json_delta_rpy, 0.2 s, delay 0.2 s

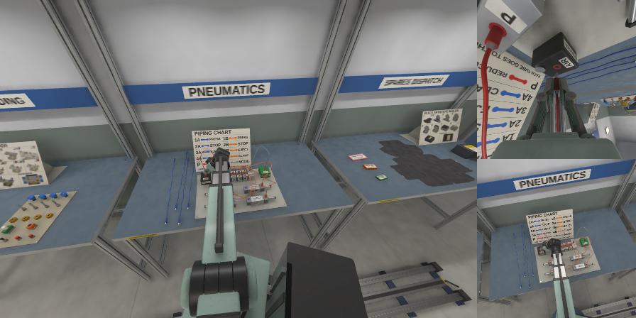R 382 -580 105, 57 -9 -82, 17 99 0, 10. Base. Camera -22 88 852, 20 -74 -65, -96 -27 0

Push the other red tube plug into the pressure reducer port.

{"arm": {"position": {"x": 0.3, "y": 2.0, "z": -5.2}, "grip": 0.00}}
